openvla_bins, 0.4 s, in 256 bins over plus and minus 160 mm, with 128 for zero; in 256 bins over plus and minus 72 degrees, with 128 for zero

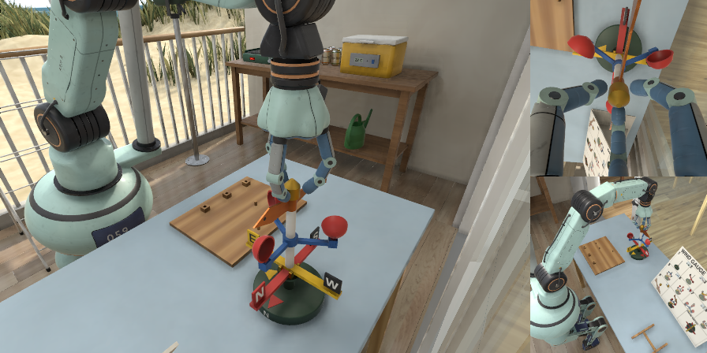R 40 13 443, 2 86 51, 50 43 -76, 31, tips 0 -24 146, 20 12 146, -20 11 147. Base. Camera 1240, -2 -86 -51

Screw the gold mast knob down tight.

128 128 128 128 117 122 52 128 130 128 127 127 128 130 127 128 128 128 128
